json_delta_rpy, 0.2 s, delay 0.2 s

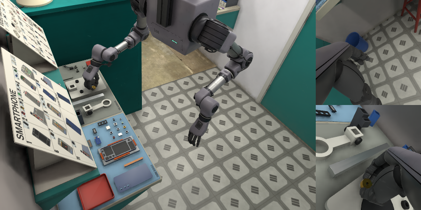R 339 -336 897, 0 1 -100, 98 18 0, 17, tips 15 31 124, 22 63 125, 5 63 125, -12 41 58, -27 38 53. L 82 305 826, -33 10 -94, -94 7 34, 96, tips 15 12 123, 26 -105 124, 5 -106 125, -16 -106 122, -40 -102 103. Base. Camera 794 649 1857, -50 -47 -73, -72 69 5

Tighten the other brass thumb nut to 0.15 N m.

{"right": {"position": {"x": -0.3, "y": -0.2, "z": 0.0}, "rotation": {"roll": 0.0, "pitch": 0.2, "yaw": -23.0}, "grip": 0.03}}
